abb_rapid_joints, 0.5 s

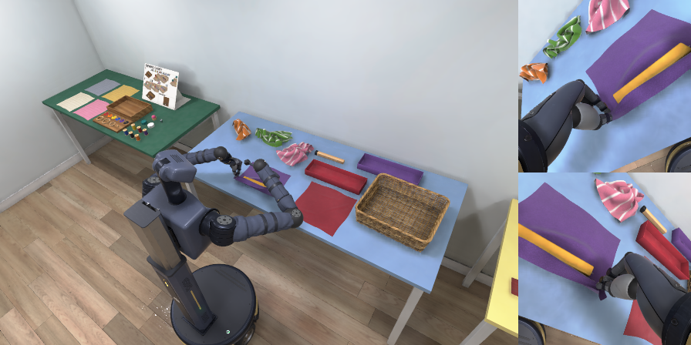R joints 68 33 -63 108 53 -99 63, 528 -111 69, -21 0 -98, 98 -1 -21, 0, tips 12 50 123, 21 46 124, 3 52 128, -13 47 122, -27 49 110. L joints 65 34 -61 112 50 -98 63, 518 113 60, -18 0 -98, -98 1 18, 0, tips 15 -40 125, 16 -53 126, 6 -45 63, -10 -43 56, -22 -42 51. Torso joints 581. Base. Camera -409 -896 1336, 54 49 -69, 59 -80 -10
T_ROB_R: MoveAbsJ [68.4,33.4,-62.9,108.1,53.2,-98.7,63.1], vmax, fine, tool0;
T_ROB_R: g_MoveTo 0.0;
T_ROB_R: Set_thumb [12.1,49.9,123.1];
T_ROB_R: Set_index [21.1,46.0,124.1];
T_ROB_R: Set_middle [2.9,52.4,128.1];
T_ROB_R: Set_ring [-12.7,46.9,121.8];
T_ROB_R: Set_little [-27.1,48.9,109.6];
T_ROB_L: MoveAbsJ [64.9,34.5,-61.2,111.6,50.4,-98.4,62.6], vmax, fine, tool0;
T_ROB_L: g_MoveTo 0.0;
T_ROB_L: Set_thumb [14.6,-39.9,125.2];
T_ROB_L: Set_index [16.2,-53.4,126.1];
T_ROB_L: Set_middle [6.1,-45.0,62.6];
T_ROB_L: Set_ring [-10.1,-42.8,55.6];
T_ROB_L: Set_little [-22.0,-41.9,50.6];
Set_torso [581.2];
Set_base [0.0,0.0,0.0];

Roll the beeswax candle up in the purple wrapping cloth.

T_ROB_R: MoveAbsJ [69.4,31.3,-62.8,100.9,53.4,-96.7,58.8], vmax, fine, tool0;
T_ROB_R: Set_thumb [20.9,88.2,98.7];
T_ROB_R: Set_index [18.2,24.2,112.3];
T_ROB_R: Set_middle [5.5,34.2,117.7];
T_ROB_R: Set_ring [-12.7,47.2,121.8];
T_ROB_R: Set_little [-27.5,49.3,109.6];
T_ROB_L: MoveAbsJ [66.5,32.1,-61.1,103.9,52.2,-97.6,58.1], vmax, fine, tool0;
T_ROB_L: Set_thumb [15.9,-54.7,120.0];
T_ROB_L: Set_index [18.4,-40.1,121.2];
T_ROB_L: Set_middle [6.1,-44.5,62.9];
T_ROB_L: Set_ring [-10.6,-42.4,56.0];
T_ROB_L: Set_little [-21.3,-41.0,51.3];
